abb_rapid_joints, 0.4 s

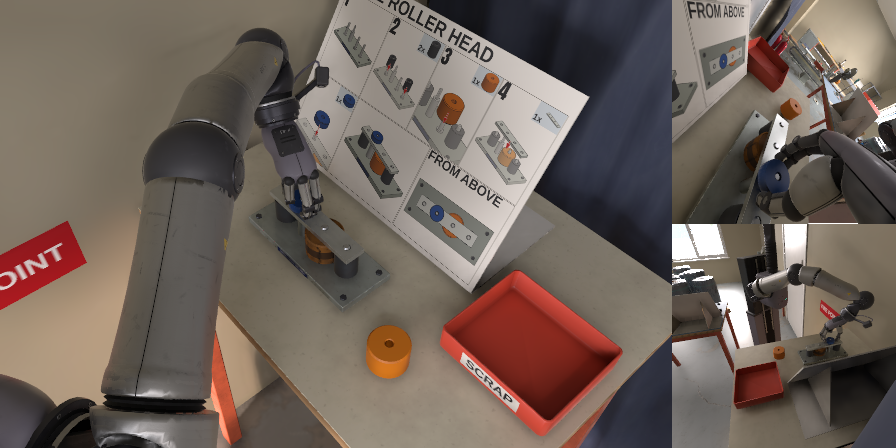R joints 120 -11 2 48 -15 -104 151, 540 -129 84, 0 0 -100, -77 -64 0, 36, tips 13 14 104, 20 64 106, 5 63 106, -8 34 55. Torso joints 664. Base. Camera -60 -356 747, 64 19 -75, 28 -96 0
MoveAbsJ [119.6,-10.7,2.2,47.8,-14.7,-103.6,150.6], vmax, fine, tool0;
g_MoveTo 36.2;
Set_thumb [12.7,14.4,104.5];
Set_index [19.7,63.6,105.7];
Set_middle [5.5,62.9,105.9];
Set_ring [-8.4,33.8,55.2];
Set_torso [663.8];
Set_base [0.0,0.0,0.0];

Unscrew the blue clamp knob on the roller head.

MoveAbsJ [131.4,-13.3,6.3,68.6,-27.2,-83.8,130.6], vmax, fine, tool0;
g_MoveTo 18.4;
Set_thumb [12.9,22.4,103.6];
Set_index [19.9,57.5,105.0];
Set_middle [5.3,56.3,104.4];
Set_ring [-8.4,33.8,54.2];
Set_base [-0.1,-0.1,0.0];
